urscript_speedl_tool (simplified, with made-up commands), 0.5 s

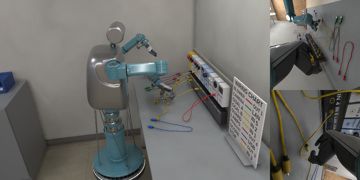R 168 889 1601, -4 74 -67, 100 1 -5, 12, tips 18 28 106, 17 66 108, 7 43 74. L 130 694 2081, 67 74 6, -9 0 100, 12, tips 17 -28 106, 17 -66 108, 6 -44 74. Base. Camera 921, -4 44 90, 100 9 0

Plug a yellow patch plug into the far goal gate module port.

right: speedl(in_tool([0.038, 0.001, 0.042, -0.02, 0.01, 0.00]), a=5)
right: rq_move(224)
right: set_thumb([0.000, 0.000, 0.000])
right: set_index([0.000, 0.000, 0.000])
right: set_middle([0.000, 0.000, 0.000])
left: speedl(in_tool([0.000, 0.000, 0.000, 0.00, 0.00, 0.00]), a=5)
left: rq_move(223)
left: set_thumb([0.000, 0.000, 0.000])
left: set_index([0.000, 0.000, 0.000])
left: set_middle([0.000, 0.000, 0.000])
set_base([0.000, 0.000, 0.000])
